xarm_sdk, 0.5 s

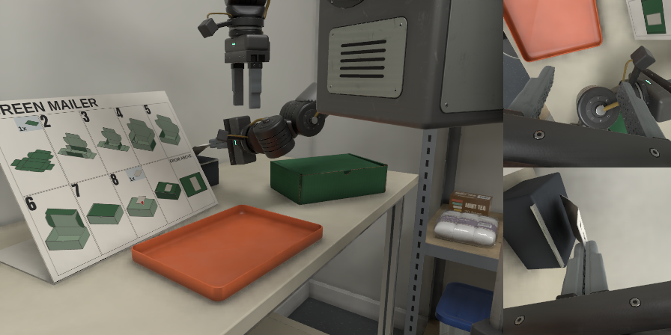R 658 127 131, 92 34 -19, 17 8 98, 0. L 432 139 252, 0 0 -100, 100 -1 0, 70. Base. Camera -293 458 308, 89 -40 -23, -42 -91 -1
right.set_servo_cartesian([658.2, 127.3, 131.2, 100.7, 1.2, 110.3])
right.set_gripper_position(1)
left.set_servo_cartesian([431.7, 138.9, 252.5, 179.9, 0.0, 89.5])
left.set_gripper_position(544)
base.move(0.0, 0.0, 0.0)

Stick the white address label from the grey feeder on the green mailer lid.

right.set_servo_cartesian([650.4, 123.6, 172.8, 99.1, 1.2, 110.3])
right.set_gripper_position(0)
left.set_servo_cartesian([431.7, 139.0, 252.4, 179.8, 0.0, 89.4])
base.move(0.1, 0.0, 0.0)
